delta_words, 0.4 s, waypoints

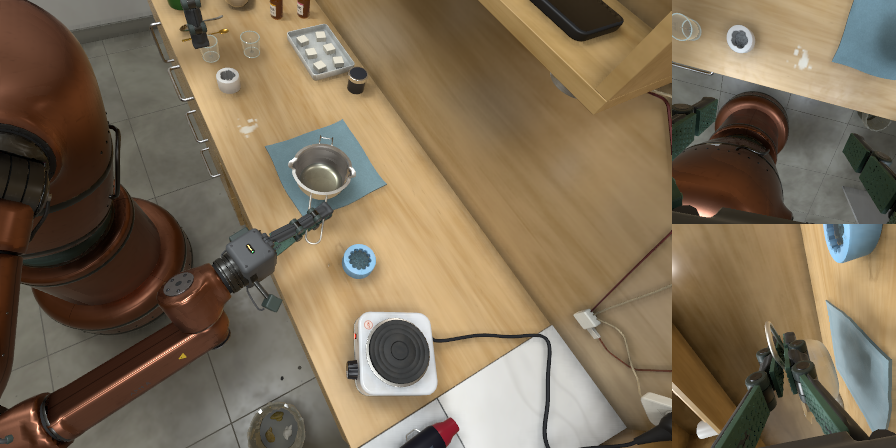R 31 570 300, 77 5 64, -6 100 -1, 3. L -219 408 589, 0 100 0, 45 0 -89, 138. Camera 1438, 9 89 44, 99 -10 0

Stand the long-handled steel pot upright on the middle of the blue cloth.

R right 5 down 28 away 90 tipnear 1 cw 3 tipright 2 close 3 L right 0 tipaway 0
